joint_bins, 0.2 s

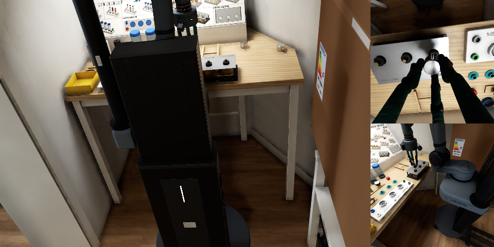R joints -13 23 3 128 -15 57 -60, 460 -10 951, 1 0 -100, -58 82 0, 36. Torso joints 709. Base. Camera -932 -225 1632, 78 17 -60, 10 -98 -15

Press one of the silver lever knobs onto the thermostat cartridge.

125 131 127 135 130 121 108 60 128 128 128 128
